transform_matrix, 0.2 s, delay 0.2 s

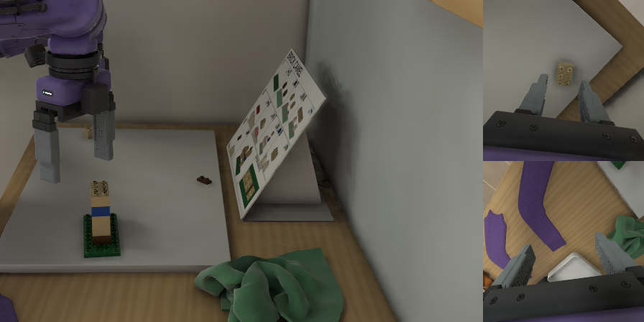R 454 -318 281, 0 0 -100, 56 83 0, 94. L 348 511 104, 0 -1 -100, -44 90 -1, 49. Base. Camera 617 -1268 662, 6 93 -37, 100 -5 5
right matrix: -0.825 0.565 0.004 0.454 0.565 0.825 -0.001 -0.318 -0.004 0.002 -1.000 0.281; gripper: 0.094
left matrix: -0.896 -0.443 0.002 0.348 -0.443 0.896 -0.007 0.511 0.001 -0.007 -1.000 0.104; gripper: 0.049
base: 0.000 0.000 0.000

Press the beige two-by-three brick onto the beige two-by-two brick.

left matrix: -0.877 -0.481 0.000 0.347 -0.481 0.877 0.000 0.516 0.000 0.000 -1.000 0.074
